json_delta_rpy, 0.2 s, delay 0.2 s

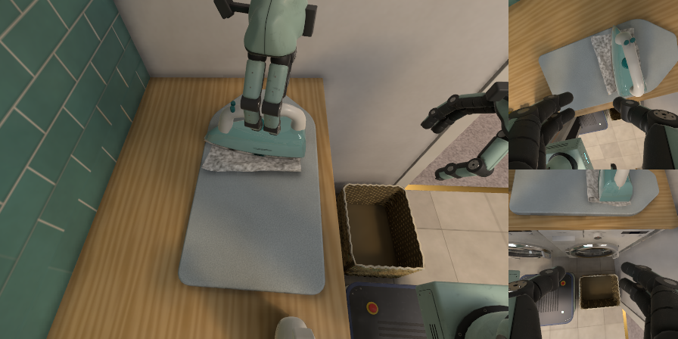R 427 228 159, 9 40 -91, 99 -11 5, 95, tips 0 -60 177, 15 58 179, -15 58 178. L 410 575 290, -10 3 -99, 96 -25 -11, 67, tips 0 45 176, 15 -44 178, -15 -44 178. Camera 97 571 604, 51 7 -86, 6 -100 -5

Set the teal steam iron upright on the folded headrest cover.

{"done": true}
